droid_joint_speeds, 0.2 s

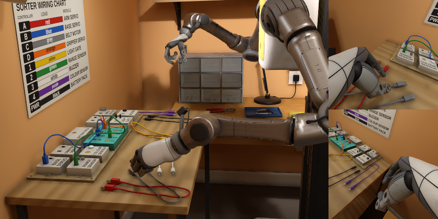R joints 5 55 7 130 75 -81 23, 498 -344 201, -12 32 -94, 94 34 0, 10, tips 17 32 122, 18 70 123, 6 47 80, -11 44 71. L joints -24 47 4 117 36 -34 71, 480 492 54, 45 -55 -71, -77 -64 0, 10, tips 15 -32 134, 17 -69 135, 7 -47 80, -11 -43 71. Torso joints 759. Base. Camera 206 1549 545, 18 -94 -28, -98 -18 -4

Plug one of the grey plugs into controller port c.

[0.01, 0.00, -0.01, -0.01, 0.00, 0.00, 0.00, 0.90, 0.000, 0.000, 0.000, 0.000, 0.000, 0.000, 0.000, 0.000, 0.000, 0.000, 0.000, 0.000, 0.37, -0.36, -0.20, -0.04, -0.45, -0.33, 0.12, 0.90, 0.000, 0.000, 0.000, 0.000, 0.000, 0.000, 0.000, 0.000, 0.000, 0.000, 0.000, 0.000, 0.000, 0.000, 0.000, 0.00]
